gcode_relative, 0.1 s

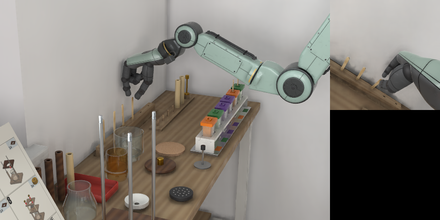R 525 520 120, 15 17 -97, 62 75 23, 2, tips 19 41 148, 21 72 150, 7 52 89, -14 49 79. Base. Camera -1054 955 681, 88 -30 -35, -32 -95 1

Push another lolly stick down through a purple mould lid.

G91 G1 X0.4 Y-0.2 Z-2.2 A0.0 B0.0 C0.0 S1.3
